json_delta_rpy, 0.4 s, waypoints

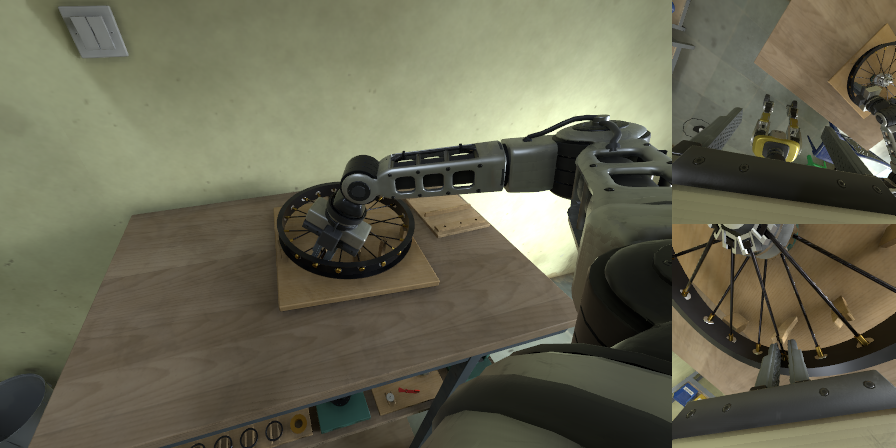R 454 -298 75, 30 20 -93, -81 -45 -36, 12. L 400 48 510, 0 0 -100, 0 -100 0, 110. Base. Head -39 39. Camera 106 -55 506, 60 -49 -63, -63 -77 0

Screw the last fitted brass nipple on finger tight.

{"right": {"position": {"x": 3.0, "y": 0.9, "z": 0.3}, "rotation": {"roll": -21.5, "pitch": 34.0, "yaw": -12.7}}, "left": {"position": {"x": 0.6, "y": 0.2, "z": 0.1}}, "head": {"pan": 0.1, "tilt": 0.0}}
